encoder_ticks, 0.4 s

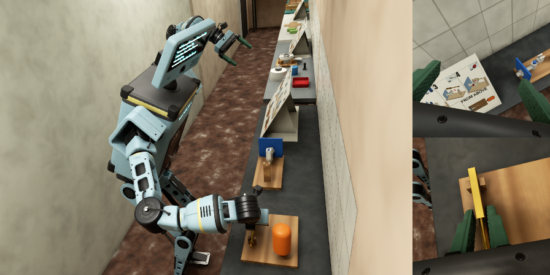R joints 69 59 -35 83 -80 92 -77, 510 -378 42, -1 57 -82, 100 1 0, 18. L joints 52 132 21 131 -59 48 8, 386 255 459, 80 -21 -56, -49 -76 -43, 110. Torso joints 415. Base. Camera 663 -1197 887, -29 82 -50, 96 26 -13
2833,2716,1648,2989,1142,3090,1177,18,2635,3553,2292,3533,1375,2589,2139,110,415,0,0,2048

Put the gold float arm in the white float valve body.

2839,2718,1650,2992,1145,3096,1183,0,2635,3552,2292,3533,1375,2589,2138,110,415,0,0,2048
